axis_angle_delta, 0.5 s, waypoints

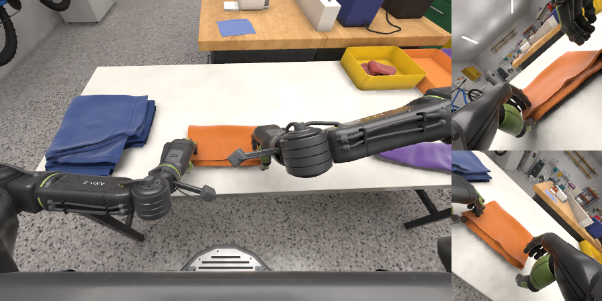R 372 -91 79, 7 0 -100, 99 14 7, 46, tips 15 16 125, 21 77 125, 4 77 125, -13 78 122, -28 80 109. L 400 100 25, 41 -5 -91, -90 12 -42, 23, tips 16 -29 124, 21 -66 125, 4 -67 125, -13 -64 122, -28 -66 109. Base. Head 0 55. Camera 93 0 507, 57 0 -82, 0 -100 0

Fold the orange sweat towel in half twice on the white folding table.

right position: 0.0 0.0 0.0; rotation: 0.88 -0.46 0.13 0.5; gripper: 4.7; thumb: 0.0 0.0 0.0; index: 0.0 0.0 0.0; middle: 0.0 0.0 0.0; ring: 0.0 0.0 0.0; little: 0.0 0.0 0.0
left position: -0.5 0.1 -0.2; rotation: -0.15 -0.99 0.00 5.0; gripper: 0.0; thumb: 0.1 -1.6 -0.5; index: 0.0 1.1 -0.2; middle: 0.0 0.7 -0.1; ring: 0.0 0.5 0.0; little: 0.0 0.4 0.0
base: 0.0 0.0 0.0
head: -0.4 0.0
